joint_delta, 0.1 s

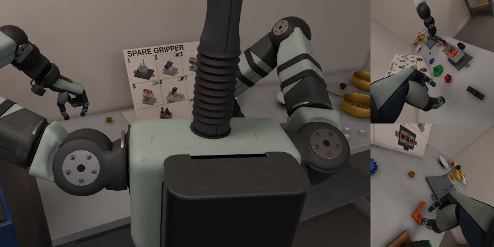R joints 124 8 39 116 69 6 59, 470 -198 871, 1 0 -100, 61 -79 1, 10, tips 12 23 104, 13 55 105, 6 37 62, -9 34 55. L joints 157 68 34 112 50 -37 -101, 427 280 1021, 1 -1 -100, -42 91 -1, 17, tips 12 -18 105, 13 -60 105, 6 -36 62, -8 -33 56. Torso joints 694. Base. Camera -471 136 1520, 85 -15 -51, -14 -99 6

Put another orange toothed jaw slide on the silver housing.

R488495496496502503516499t500500500i500499500m500500500r500500499 L499499500499499500500499t500500500m500500499r500500499 B500500500
